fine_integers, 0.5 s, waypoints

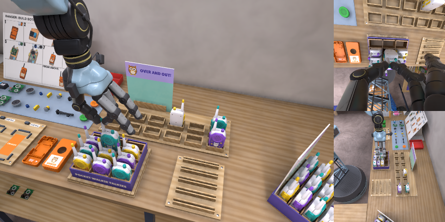R 576 272 193, 6 -11 -99, 47 -88 13, 1, tips 0 -14 175, 30 100 175, 0 11 177, -30 99 175. Camera 341 -167 650, 57 48 -67, 66 -75 3
57619,27232,19319,29290,7304,427,122,0,-1373,17450,3034,9963,17479,0,1079,17726,-3034,9950,17486

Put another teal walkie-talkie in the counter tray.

57683,27231,15642,29293,7299,453,0,0,1133,16088,3034,9937,17493,0,-2910,15141,-3034,9926,17499
